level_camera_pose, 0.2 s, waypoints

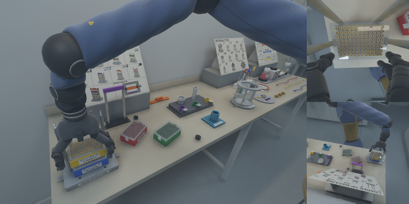R -209 432 350, -1 100 2, 90 0 44, 137, tips 0 -80 177, 15 89 177, -15 71 179. Base. Camera 542, 2 50 86, 100 -4 0
R448608338499600502590500544137t500500500i500500500m500500500 B500500500

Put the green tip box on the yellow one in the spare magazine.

R453607329499600502590500544148t500495500i500501501m500513499
